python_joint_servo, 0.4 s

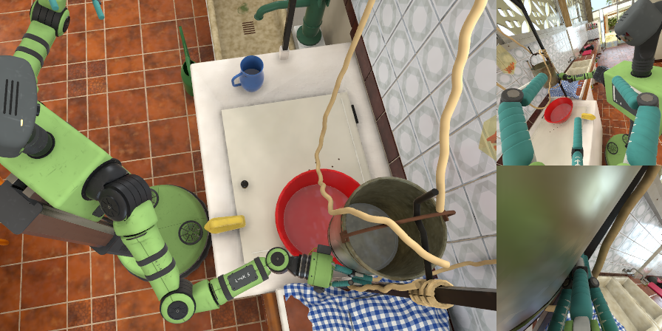R joints -46 45 56 98 -37 -38 34, 267 -806 468, 40 -91 15, -51 -8 86, 2. L joints 80 27 -22 91 -35 86 -14, 345 61 779, -49 -87 -7, -86 47 22, 102. Torso joints 922. Camera 100 -553 1379, 25 18 -95, 59 -81 0
right.servo_j([-0.797, 0.794, 0.972, 1.713, -0.653, -0.663, 0.591])
right.gripper.move(0.002)
left.servo_j([1.397, 0.473, -0.384, 1.585, -0.612, 1.493, -0.239])
left.gripper.move(0.102)
torso.move(0.922)

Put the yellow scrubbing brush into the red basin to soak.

right.servo_j([-0.828, 0.730, 0.981, 1.816, -0.654, -0.698, 0.567])
right.gripper.move(0.000)
left.servo_j([1.396, 0.475, -0.382, 1.587, -0.611, 1.493, -0.238])
